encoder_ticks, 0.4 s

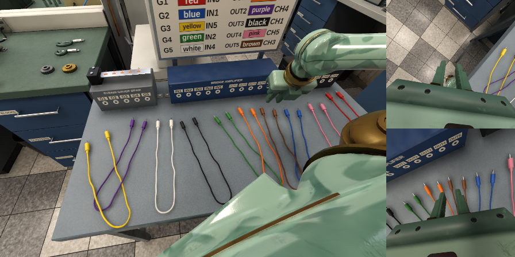R joints 70 111 -76 135 90 -77 90, 321 -490 95, 28 -20 -94, -58 -81 0, 23. L joints 75 69 -59 124 109 -111 88, 466 316 152, 34 0 -94, 1 -100 0, 23. Torso joints 306. Base. Head -35 53. Camera 139 -42 473, 49 -34 -80, -57 -82 0
2839,3311,1185,3587,3072,1176,3071,23,2907,2830,1382,3463,3288,788,3044,23,306,0,0,2048,1654,2654

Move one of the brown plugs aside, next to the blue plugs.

2829,3368,1143,3576,3039,1231,3077,23,2907,2830,1381,3463,3288,787,3045,23,306,0,0,2048,1654,2654
